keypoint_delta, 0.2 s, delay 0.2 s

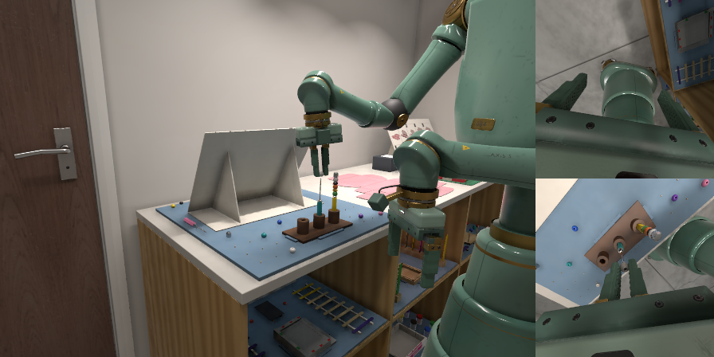R 141 167 807, 11 99 2, 98 -11 17, 14. L 272 294 546, 0 100 0, -10 0 100, 110. Base. Camera 1142, 0 23 97, 100 0 0

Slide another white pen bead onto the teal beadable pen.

R499506500505500501496501499 B500500500
